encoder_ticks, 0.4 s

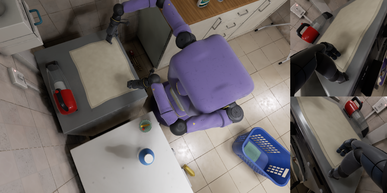R joints 52 96 -44 91 114 -55 -36, 481 -559 17, -3 -2 -100, 90 44 -4, 58, tips 17 4 106, 26 77 106, 7 77 106. L joints 102 -7 -89 89 55 -78 72, 489 -164 16, -2 1 -100, -88 47 2, 58, tips 17 -3 106, 26 -77 106, 7 -77 106. Torso joints 199. Camera 689 118 990, -22 -19 -96, -89 44 12
2645,3139,1546,3082,3346,1421,1635,58,17,4,106,26,77,106,7,77,106,3211,1966,1030,3064,2671,1160,2867,58,17,-3,106,26,-77,106,7,-77,106,199

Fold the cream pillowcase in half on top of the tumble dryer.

2640,3183,1508,3109,3403,1462,1596,59,17,3,106,26,78,107,7,78,107,3207,1965,1026,3104,2659,1139,2903,60,17,-3,106,26,-79,106,7,-79,106,199
